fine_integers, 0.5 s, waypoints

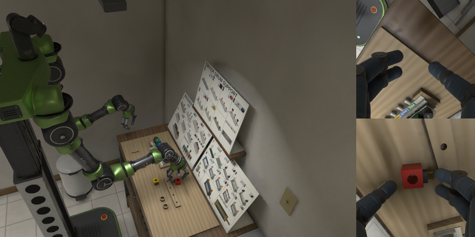R 594 -183 62, -2 0 -100, -96 27 2, 48, tips 0 -33 146, 12 32 147, -12 33 147. L 446 279 126, -1 0 -100, 83 56 -1, 33, tips 0 25 145, 12 -24 147, -12 -24 147. Base. Camera 172 -1090 1353, 31 70 -65, 92 -38 4
59369,-18270,6169,18905,-24921,-257,4839,0,-3304,14553,1151,3238,14664,-1152,3253,14696,44586,27899,12589,-14728,-27718,99,3255,0,2531,14519,1151,-2417,14700,-1152,-2450,14689,0,0,0

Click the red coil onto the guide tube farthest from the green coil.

59428,-18180,4393,18906,-24924,-259,4856,0,-3326,14580,1151,3198,14693,-1152,3289,14701,44584,27894,12592,-14729,-27721,100,3273,0,2512,14504,1151,-2405,14705,-1152,-2440,14695,-8,-8,0
